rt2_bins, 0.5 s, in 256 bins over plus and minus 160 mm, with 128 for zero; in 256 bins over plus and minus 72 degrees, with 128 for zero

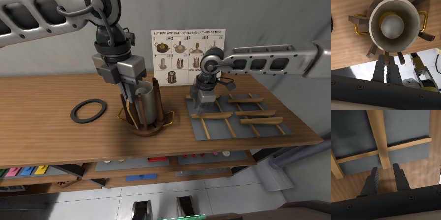R 432 -174 70, 0 0 -100, -100 2 0, 31. L 381 77 202, 0 1 -100, -47 -88 -1, 7. Base. Head -5 48. Camera 119 -7 426, 67 -6 -74, -9 -100 0

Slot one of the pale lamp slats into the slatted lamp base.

0 128 128 128 128 128 128 184 128 128 127 128 128 128 254 128 128 128 128 128
